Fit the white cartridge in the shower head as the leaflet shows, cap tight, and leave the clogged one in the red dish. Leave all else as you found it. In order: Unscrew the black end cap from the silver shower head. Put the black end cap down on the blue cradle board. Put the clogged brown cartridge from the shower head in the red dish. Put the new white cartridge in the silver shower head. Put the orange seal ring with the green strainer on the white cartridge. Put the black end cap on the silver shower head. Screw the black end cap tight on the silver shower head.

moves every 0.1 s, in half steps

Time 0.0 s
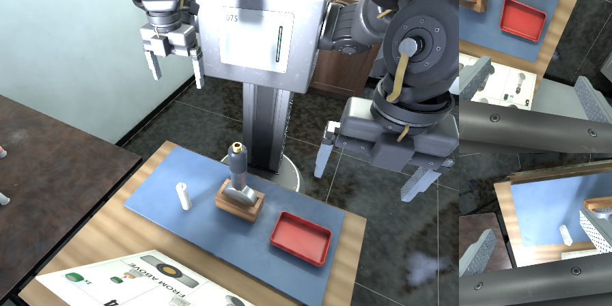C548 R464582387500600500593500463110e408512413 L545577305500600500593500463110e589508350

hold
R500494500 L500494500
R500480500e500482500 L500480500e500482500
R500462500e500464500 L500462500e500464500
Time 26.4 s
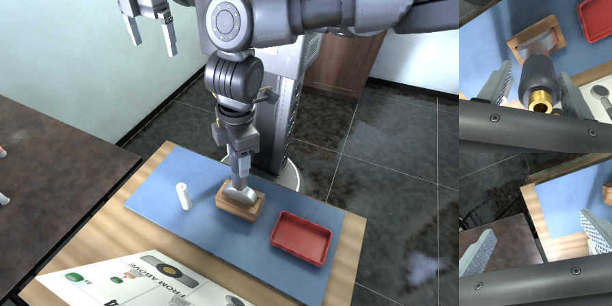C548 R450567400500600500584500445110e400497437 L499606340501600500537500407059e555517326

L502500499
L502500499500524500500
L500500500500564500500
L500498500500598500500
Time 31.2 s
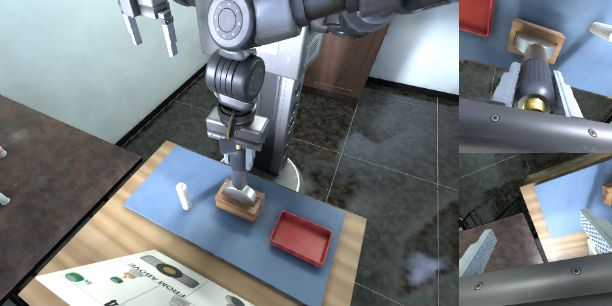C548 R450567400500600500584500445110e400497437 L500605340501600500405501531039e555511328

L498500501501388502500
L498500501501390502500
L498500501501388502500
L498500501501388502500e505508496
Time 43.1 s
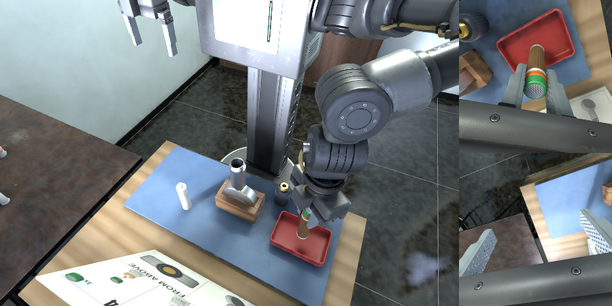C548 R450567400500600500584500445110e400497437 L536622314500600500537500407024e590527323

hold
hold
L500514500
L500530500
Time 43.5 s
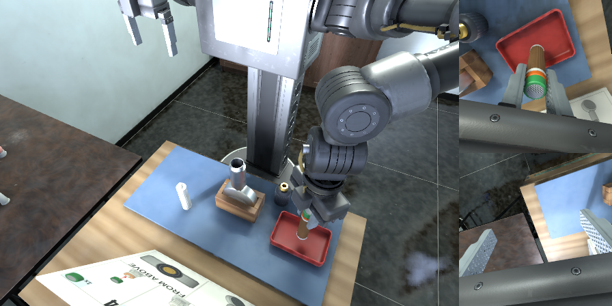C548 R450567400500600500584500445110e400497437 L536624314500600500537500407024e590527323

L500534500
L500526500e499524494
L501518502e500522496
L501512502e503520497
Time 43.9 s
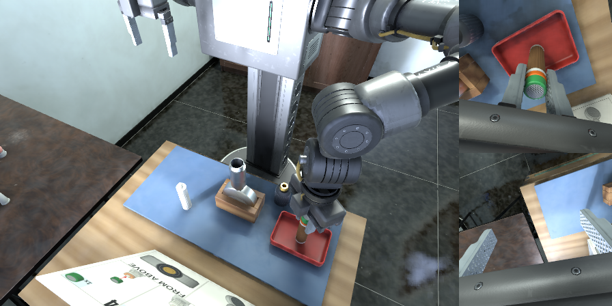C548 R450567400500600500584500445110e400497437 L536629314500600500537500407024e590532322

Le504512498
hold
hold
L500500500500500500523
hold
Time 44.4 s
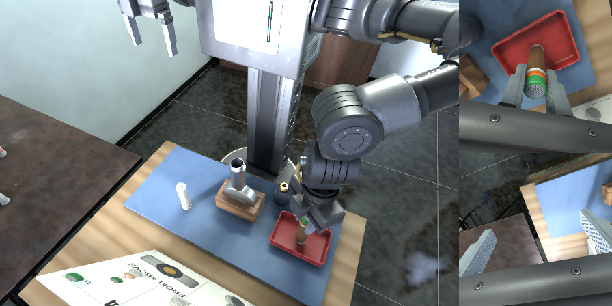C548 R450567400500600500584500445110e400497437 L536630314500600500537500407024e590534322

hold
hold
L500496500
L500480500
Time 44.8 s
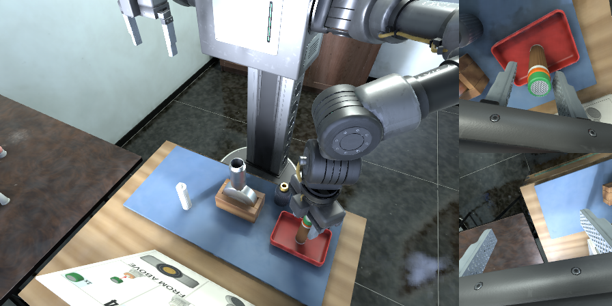C548 R450567400500600500584500445110e400497437 L536630314500600500537500407047e590534322

L502458499
L500428500
L496408502
L483400506
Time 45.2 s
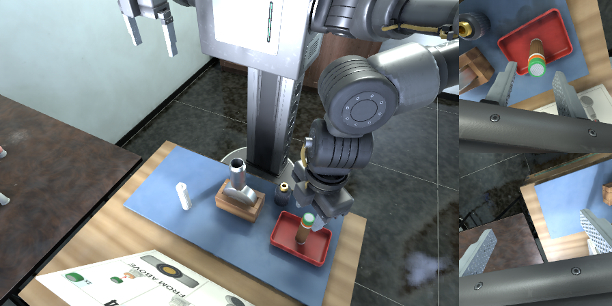C548 R450567400500600500584500445110e400497437 L536617314500600500537500407047e593527324

L466404511e471428519
L437428520e441426516
L415452525e417444507
L399476530e405470499
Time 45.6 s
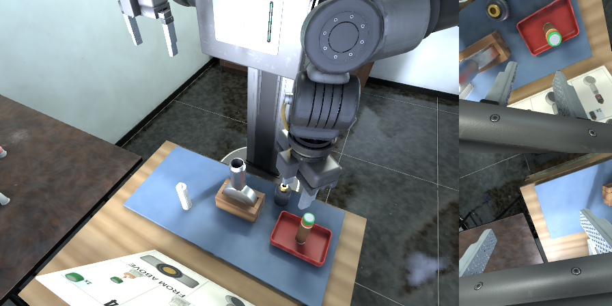C548 R450567400500600500584500445110e400497437 L525601318500600500537500407047e583514327

L397490529e401484499
L396498532e400490502
L397498534
L395500534
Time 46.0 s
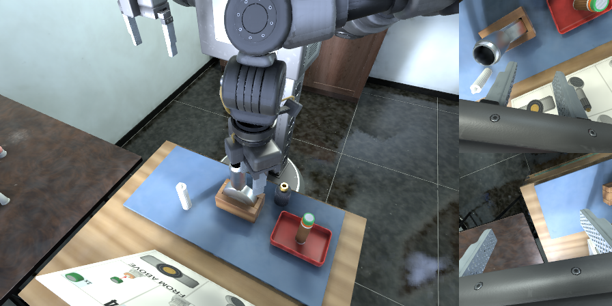C548 R450567400500600500584500445110e400497437 L503600325500600500537500407047e562511328

L394502533
L391502532
L395504530e398502526
L393506531e398504533
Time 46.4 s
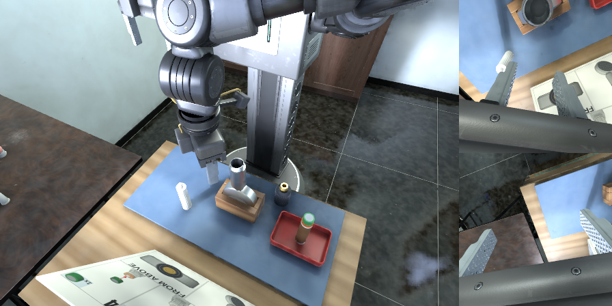C548 R450567400500600500584500445110e400497437 L482600331500600500537500407047e541512332

L398512531e402514536
L411536527e413534526
L437562520e432546515
L465576509
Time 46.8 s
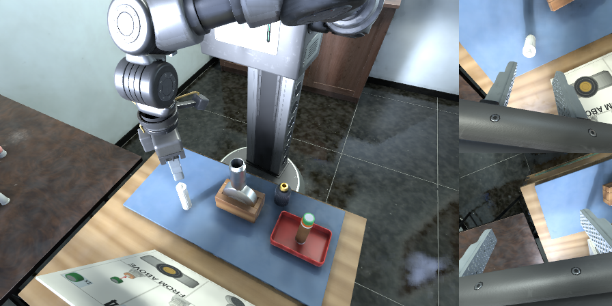C548 R450567401500600500584500445110e400497437 L464607337501600500537500407047e523518338

L488570503
L500552500
L503532501
L500514500
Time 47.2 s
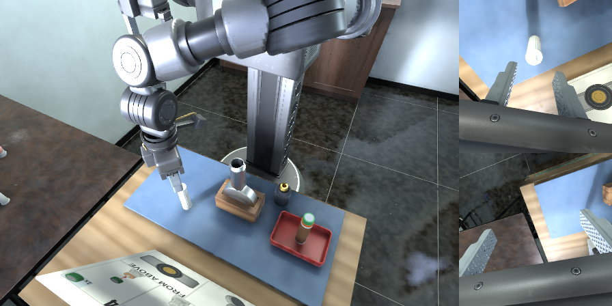C548 R450567400500600500584500445110e400497437 L462618338500600500537500407047e520526336

L500506500
hold
hold
hold
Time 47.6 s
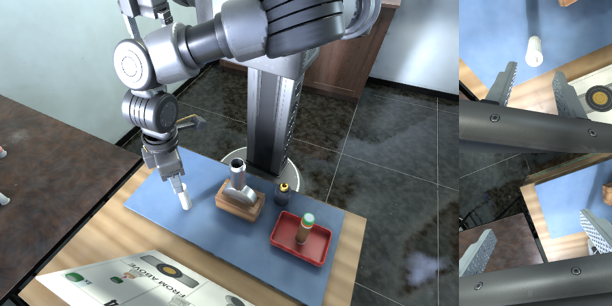C548 R450567400500600500584500445110e400497437 L462619338500600500537500407047e520526336

L504514505500500500503
L509532509
L509546509500500500495
L504548505
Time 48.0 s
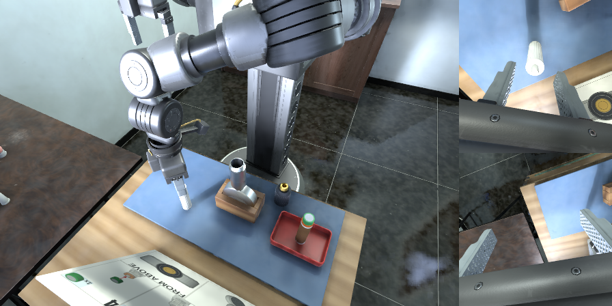C548 R450567400500600500584500445110e400497437 L463625339500600500537500407050e520530335

L500538500
L498526501
L500512500
hold
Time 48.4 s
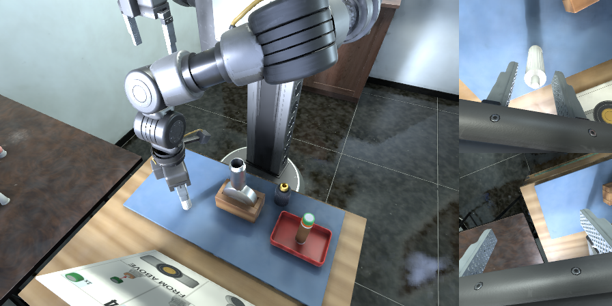C548 R450567400500600500584500445110e400497437 L463631339500600500537500407045e519534334

L500500500
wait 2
L500498500500500500460
L500498500500500500460
L500500500500500500460
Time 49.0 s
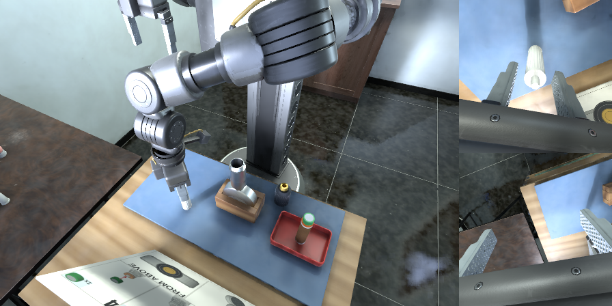C548 R450567400500600500584500445110e400497437 L463631339500600500537500407040e519534334

L500500500500500500460
hold
hold
L500488500
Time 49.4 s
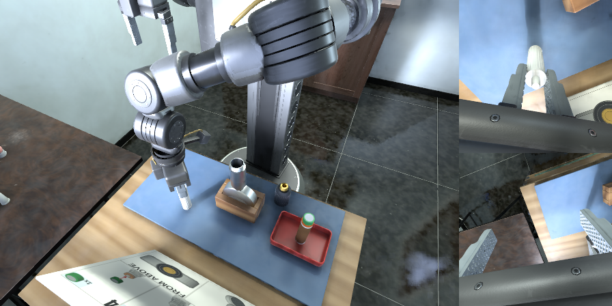C548 R450567400500600500584500445110e400497437 L463631339500600500537500407024e519534334

L500468500
L500440500
L500412500
L499390498
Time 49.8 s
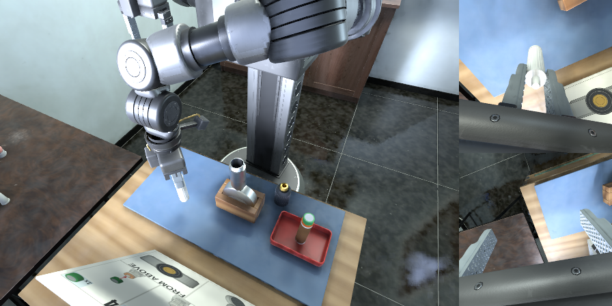C548 R450567400500600500584500445110e400497437 L463617339499600500537500407024e521527335

L497382499
L498382501e511420530
L501384502e510408542
L512388503e521412541
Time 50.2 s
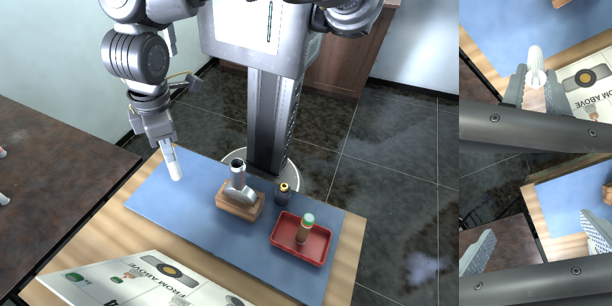C548 R450567400500600500584500445110e400497437 L463596339500600500537500407024e524511341

L532396503e539424528
L561416503e565428517
L589442503e589440502
L609468503e605462485
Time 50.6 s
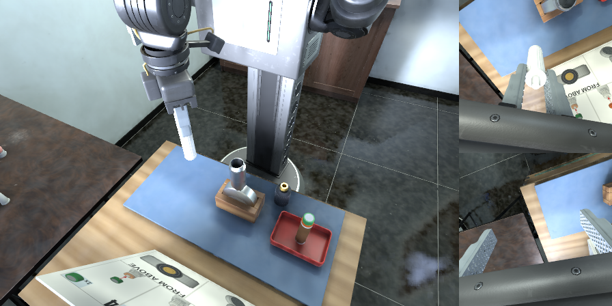C548 R450567400500600500584500445110e400497437 L477578340500600499537500407024e537496344

L614486505
L603502504
L588514504
L558522502
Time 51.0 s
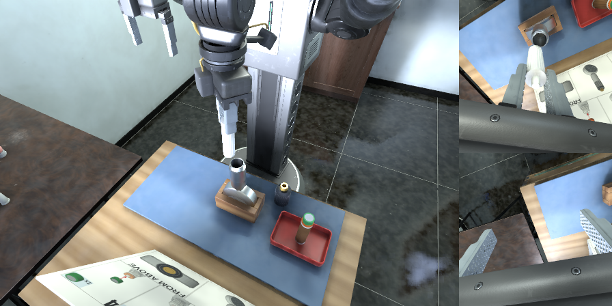C548 R450567400500600500584500445110e400497437 L497578340499600500537500407024e557495339

L529526500
L507524501
L500512500
hold
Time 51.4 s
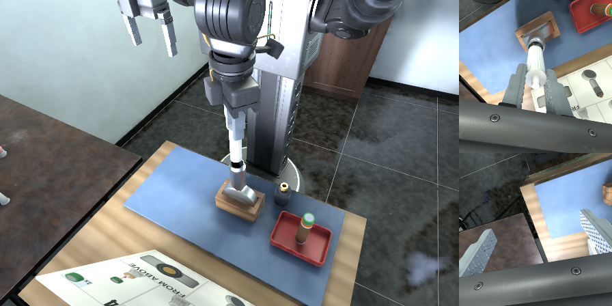C548 R450567400500600500584500445110e400497437 L498582340500600500537500407024e559497337

hold
hold
L500502500
L500506500
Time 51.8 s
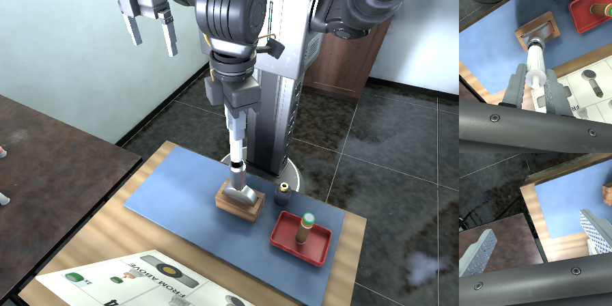C548 R450567400500600500584500445110e400497437 L499582340500600500537500407024e560497337

L500510500
L503510501
L503510501
L500510500
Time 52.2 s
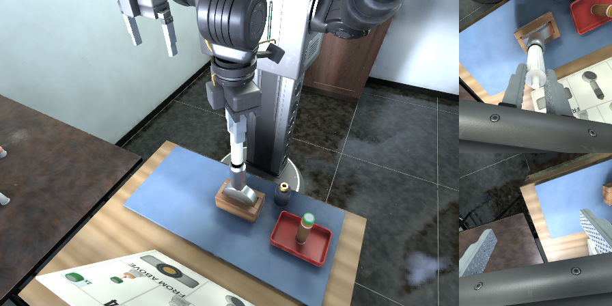C548 R450567400500600500584500445110e400497437 L499584340500600500537500407024e560498336

L498510501
L500512500
L500512500e498500501
L500510500
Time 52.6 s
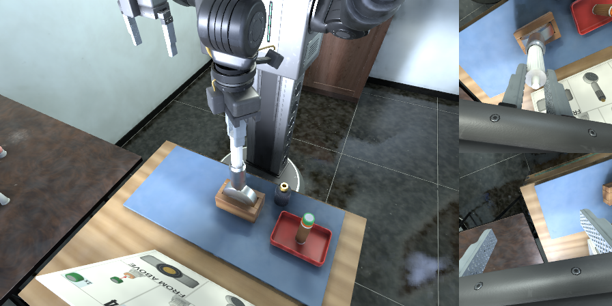C548 R450567400500600500584500445110e400497437 L499587340500600500537500407024e559499335

L500504500
L500502500
hold
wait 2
L502516499
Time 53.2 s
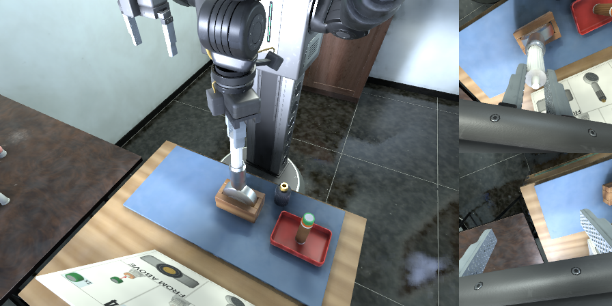C548 R450567400500600500584500445110e400497437 L499587340500600500537500407024e559499335

L502534499
L503552497
L500558496
L501556497
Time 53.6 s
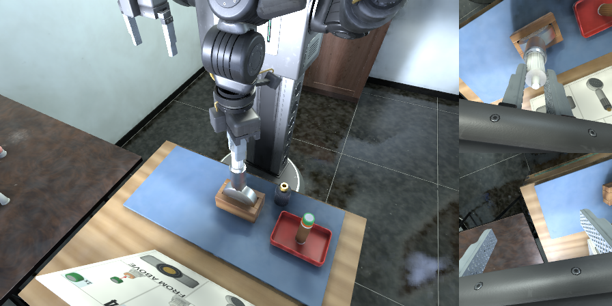C548 R450567400500600500584500445110e400497437 L499598339500600500537500407024e557505332

L502548499
L503534501
L503520501
L500510500
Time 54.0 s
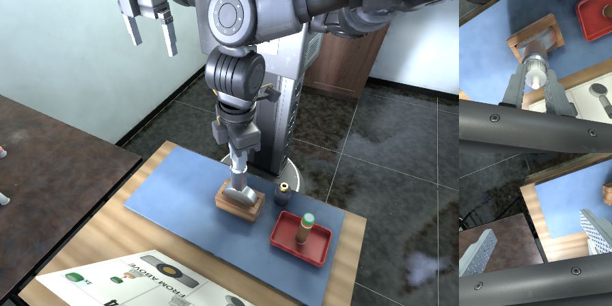C548 R450567400500600500584500445110e400497437 L500604339500600500537500407024e556510329

hold
hold
hold
L500500500500500500520
hold
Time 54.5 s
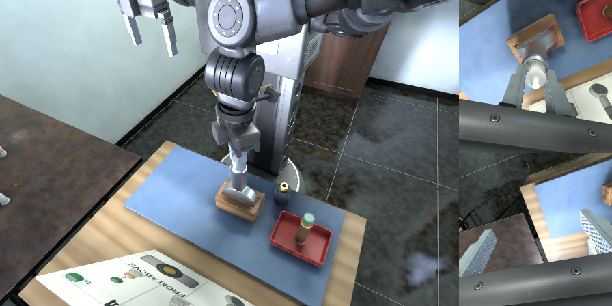C548 R450567400500600500584500445110e400497437 L499604339500600500537500407028e555510329

hold
hold
L500488500
L500466500e508474514
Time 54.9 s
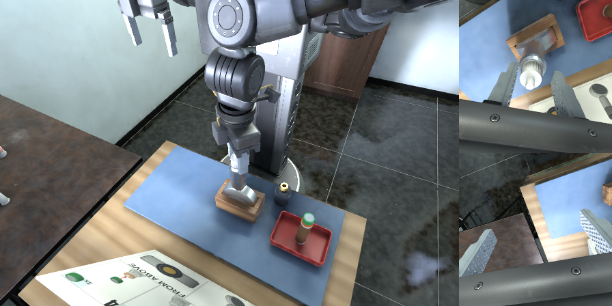C548 R450567400500600500584500445110e400497437 L499604339500600500537500407044e555510329

L508442494e522458521
L524424485
L550434469
L576466450
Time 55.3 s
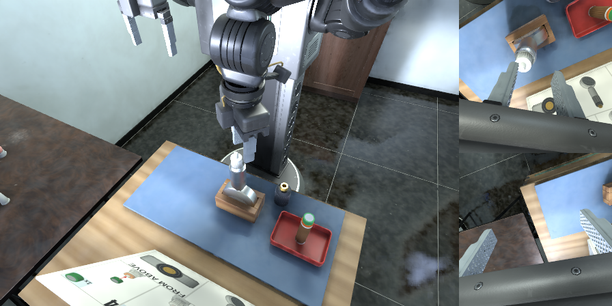C548 R450567400500600500584500445110e400497437 L502592337500600500537500407044e564502333

L595494437
L599502433e594512499
L597510434e589516502
L593526438e580528497
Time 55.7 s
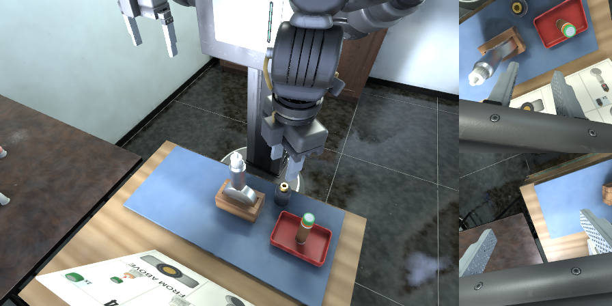C548 R450567400500600500584500445110e400497437 L523590323500600500537501407044e583505332

L578554449e560544488
L557582461e539554480
L532594474e516554477
L514590487e502554475
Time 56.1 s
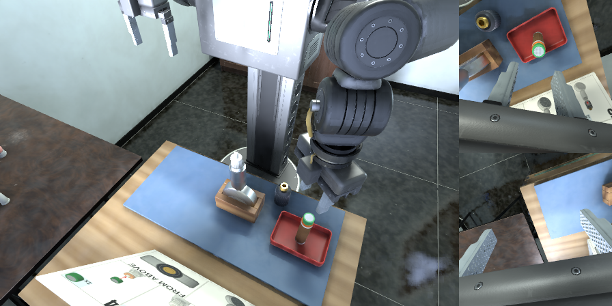C548 R451567400500600500584500445110e400497437 L536605314500600501537500407044e591515328

L501570497e498552477
L498550501e501544482
L499528503e502528490
L500512500
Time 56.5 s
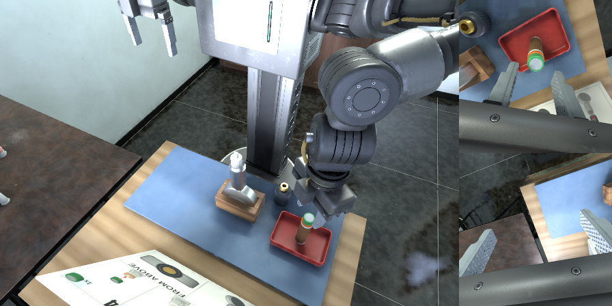C548 R450567400500600500584500445110e400497437 L536616314500600500537500407044e591524325

hold
hold
hold
L502512504500500500496
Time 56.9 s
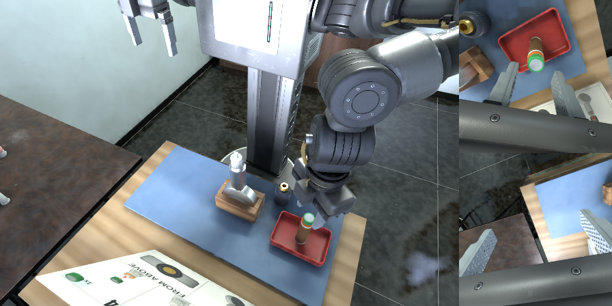C548 R450567400500600500584500445110e400497437 L536617314500600500537500407044e591524325

L504524505
L503534503
L500534500
L500528500
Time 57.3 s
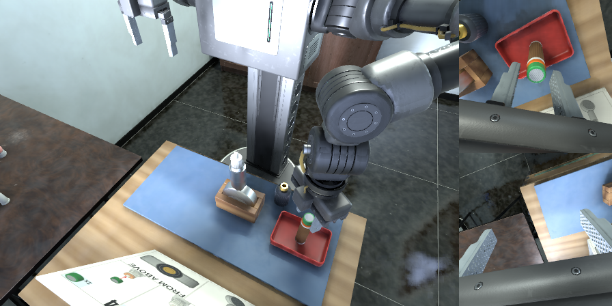C548 R450567400500600500584500445110e400497437 L536623314500600500537500407040e591527323

L502520499
hold
hold
hold
L498500501500500500460
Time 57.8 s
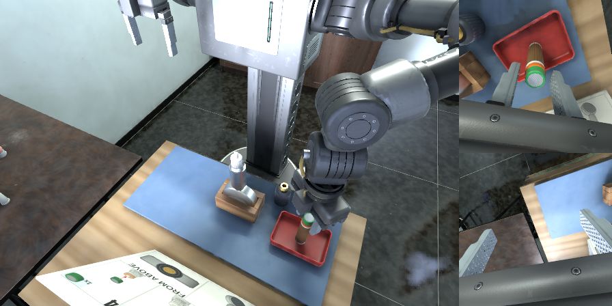C548 R450567400500600500584500445110e400497437 L536625314500600500537500407040e591529323

hold
hold
hold
L500498500
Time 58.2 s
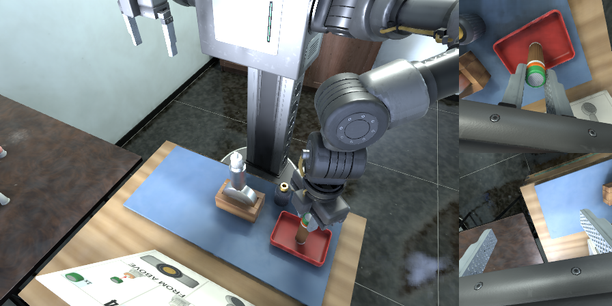C548 R450567400500600500584500445110e400497437 L536625314500600500537500407024e590529323

L500484500
L500470500
L501466502
L501472502
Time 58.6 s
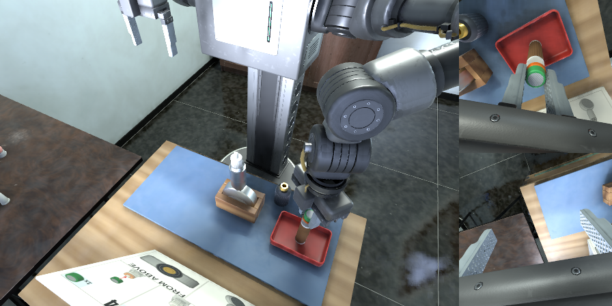C548 R450567400500600500584500445110e400497437 L536621314500600500537500407024e591527324

L500484500
hold
hold
hold
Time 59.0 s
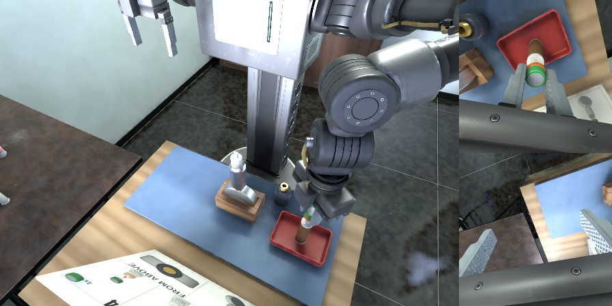C548 R450567400500600500584500445110e400497437 L536619314500600500537500407024e592526324

hold
L500478500e503480507
L500452500
L500418500
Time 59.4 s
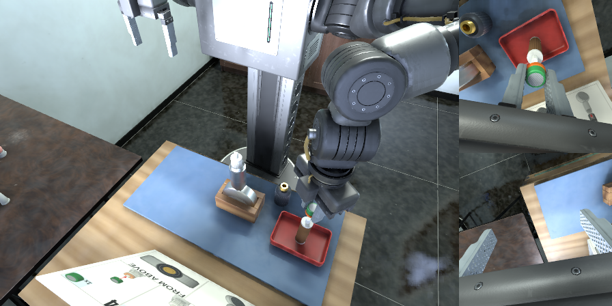C548 R450567400500600500584500445110e400497437 L536613314500600500537500407024e592523325

L499396503
L488384508
L475390518e482422532
L450412531e458420532
